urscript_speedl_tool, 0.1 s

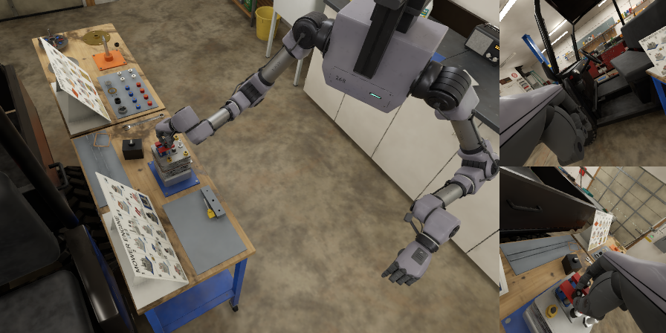R -237 1038 910, 0 100 1, -79 0 61, 3, tips 15 33 124, 21 59 126, 5 44 65, -12 42 58, -28 39 52. L 502 977 381, -30 94 -18, 62 34 71, 0, tips 21 -44 80, 20 -47 125, 5 -44 74, -11 -40 66, -27 -37 60. Base. Camera 1256, 7 78 62, 100 -9 0

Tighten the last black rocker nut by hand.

speedl(in_tool([0.000, 0.003, 0.005, 0.00, 0.00, 0.00]), a=5) # right
rq_move(255) # right
set_thumb([0.000, 0.000, 0.000]) # right
set_index([0.000, 0.000, 0.000]) # right
set_middle([0.000, 0.000, 0.000]) # right
set_ring([0.000, 0.000, 0.000]) # right
set_little([0.000, 0.000, 0.000]) # right
speedl(in_tool([0.000, 0.000, 0.000, 0.00, 0.00, 0.00]), a=5) # left
rq_move(255) # left
set_thumb([0.000, 0.000, 0.000]) # left
set_index([0.000, 0.000, 0.000]) # left
set_middle([0.000, 0.000, 0.000]) # left
set_ring([0.000, 0.000, 0.000]) # left
set_little([0.000, 0.000, 0.000]) # left
set_base([0.000, 0.000, 0.00])
